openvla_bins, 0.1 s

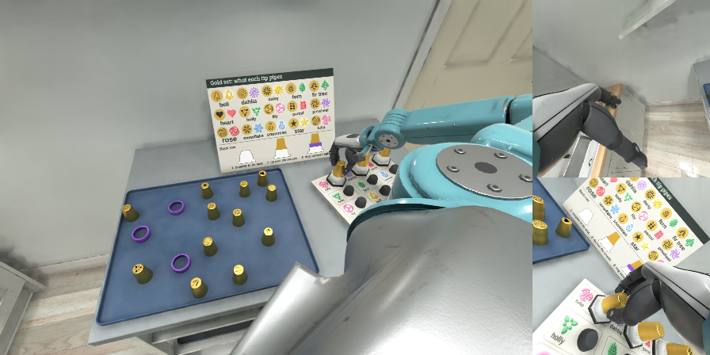R 226 -35 735, 0 69 72, -44 -65 62, 30, tips 15 23 125, 21 69 126, 4 68 125. L -507 -35 6, 0 70 72, 79 44 -43, 96, tips 15 12 123, 21 -106 124, 4 -106 125. Base. Head -52 46. Camera 1407, 0 -69 -72

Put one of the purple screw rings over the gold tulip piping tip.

128 128 128 128 128 128 146 128 124 128 128 132 128 128 132 128 128 128 128 128 128 128 255 128 128 128 128 128 128 128 128 128 128 128 128 128 128
